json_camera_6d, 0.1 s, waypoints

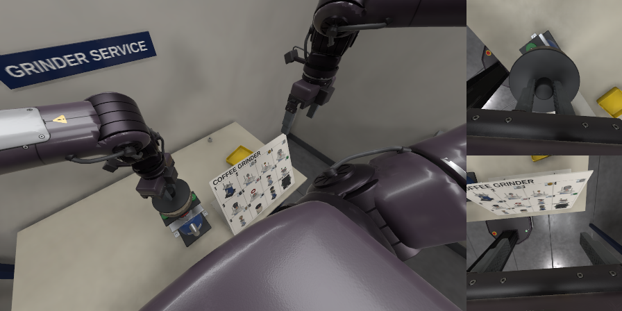R 192 -100 454, 0 64 77, 79 -48 39, 110. L -192 110 467, 0 64 77, 4 -77 64, 27. Base. Camera 750, 0 -64 -77
{"right": {"position": [0.192, -0.100, 0.454], "rotation": [-0.618, -0.606, 0.501, 0.786, -0.476, 0.394], "gripper": 0.110}, "left": {"position": [-0.192, 0.110, 0.467], "rotation": [-0.999, -0.028, 0.023, 0.036, -0.767, 0.641], "gripper": 0.027}, "base": [0.000, 0.000, 0.000]}

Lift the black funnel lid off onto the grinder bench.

{"right": {"position": [0.191, -0.101, 0.454], "rotation": [-0.618, -0.607, 0.500, 0.786, -0.476, 0.393], "gripper": 0.110}, "left": {"position": [-0.192, 0.109, 0.467], "rotation": [-0.999, -0.025, 0.019, 0.032, -0.770, 0.637], "gripper": 0.000}, "base": [0.000, 0.000, 0.000]}
